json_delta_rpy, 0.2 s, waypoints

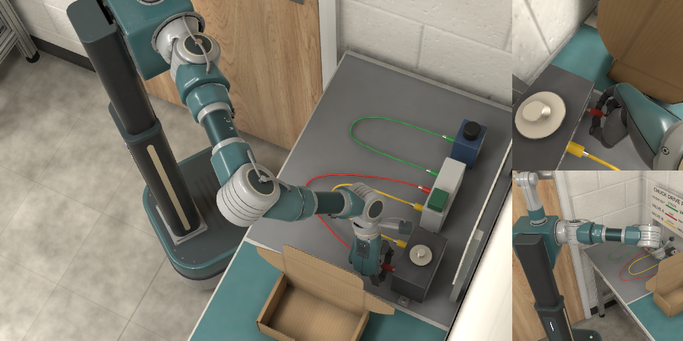R 257 -648 38, 42 -12 -90, -78 -56 -28, 2, tips 18 34 106, 21 58 108, 6 45 63, -10 43 56, -22 42 51. Base. Camera -145 -1154 1845, 13 44 -89, 88 -46 -10

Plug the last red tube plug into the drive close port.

{"arm": {"position": {"x": 2.3, "y": -1.9, "z": -0.3}, "rotation": {"roll": -0.1, "pitch": -0.1, "yaw": 0.1}, "grip": 0.00, "thumb": {"thumb_x": 2.0, "thumb_y": 17.0, "thumb_z": -10.0}, "index": {"index_x": 1.0, "index_y": -16.0, "index_z": -11.0}, "middle": {"middle_x": 0.0, "middle_y": 0.0, "middle_z": 0.1}, "ring": {"ring_x": -0.3, "ring_y": 0.8, "ring_z": -0.7}, "little": {"little_x": 0.2, "little_y": 0.6, "little_z": -0.7}}}
